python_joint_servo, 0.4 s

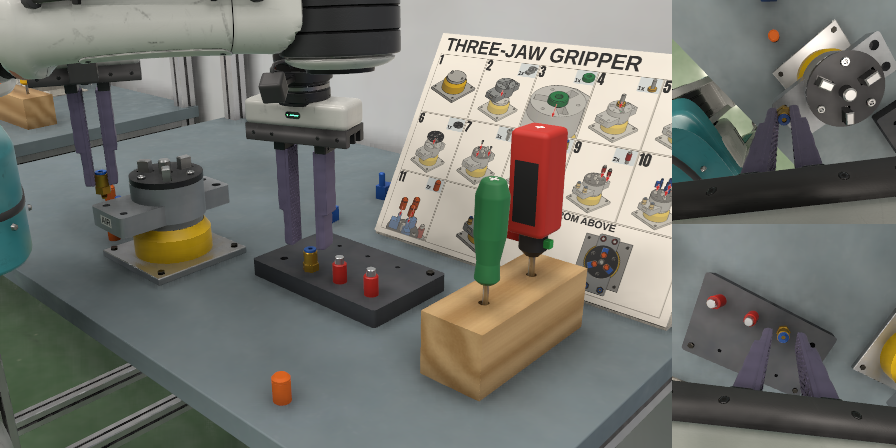R joints 91 30 -97 102 89 -84 38, 438 -105 68, 0 -1 -100, -56 83 0, 31. L joints 86 28 -80 139 94 -98 4, 247 86 130, 0 0 -100, 96 -28 0, 16. Torso joints 386. Base. Camera 53 -853 414, 46 81 -37, 86 -50 -3
right.servo_j([1.582, 0.529, -1.689, 1.783, 1.558, -1.466, 0.665])
right.gripper.move(0.031)
left.servo_j([1.505, 0.494, -1.393, 2.423, 1.643, -1.712, 0.077])
left.gripper.move(0.016)
torso.move(0.386)
base.move(0.000, 0.000, 0.000)

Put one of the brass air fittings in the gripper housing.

right.servo_j([1.582, 0.529, -1.689, 1.783, 1.557, -1.466, 0.666])
left.servo_j([1.494, 0.491, -1.408, 2.422, 1.621, -1.707, 0.077])
left.gripper.move(0.000)
